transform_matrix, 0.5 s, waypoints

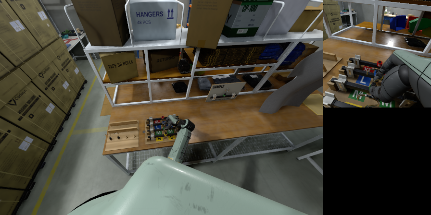R 208 -550 109, 44 19 -88, 40 -91 0, 7, tips 20 37 148, 21 71 150, 8 55 76, -13 52 67. Base. Head -69 49. Camera 59 -73 911, 24 -61 -75, -93 -36 0
matrix: 0.800 0.404 0.444 0.208 0.355 -0.915 0.192 -0.550 0.484 0.004 -0.875 0.109; gripper: 0.007; thumb: 0.020 0.037 0.148; index: 0.021 0.071 0.150; middle: 0.008 0.055 0.076; ring: -0.013 0.052 0.067
base: 0.000 0.000 0.000
head: -1.200 0.851

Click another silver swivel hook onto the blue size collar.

matrix: 0.800 0.403 0.444 0.191 0.354 -0.915 0.191 -0.555 0.484 0.004 -0.875 0.143; gripper: 0.006; thumb: 0.019 0.038 0.148; index: 0.021 0.074 0.150; middle: 0.008 0.052 0.084; ring: -0.013 0.049 0.079
